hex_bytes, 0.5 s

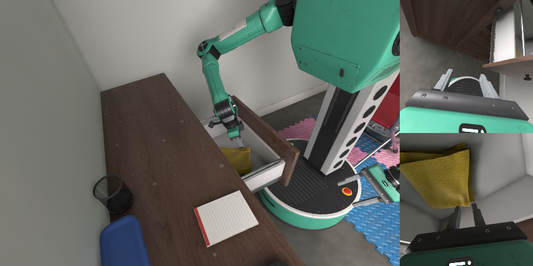R 113 680 638, 34 94 -4, 6 2 100, 28. L 440 663 333, -67 74 8, -36 -42 83, 66. Camera 1342, -8 68 73, 99 12 0

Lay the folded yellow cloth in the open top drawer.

A257AD536782B0C54DBEE800800800800800800663
